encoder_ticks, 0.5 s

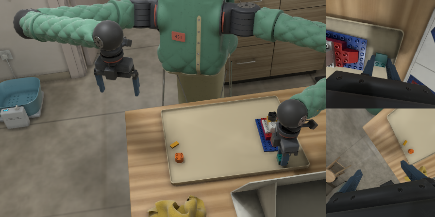R joints 113 36 -86 99 -69 103 -114, 728 -104 263, 0 0 -100, 0 100 0, 110. L joints 101 68 -95 108 95 -93 -34, 716 441 23, 0 0 -100, 96 28 0, 31. Torso joints 479. Camera 1605 334 1067, -69 -23 -68, -25 97 -8
3331,2462,1067,3179,1263,3225,753,110,3192,2826,965,3282,3126,994,1662,31,479

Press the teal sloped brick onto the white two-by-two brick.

3331,2462,1067,3180,1263,3225,753,110,3217,2827,980,3286,3149,960,1604,29,479
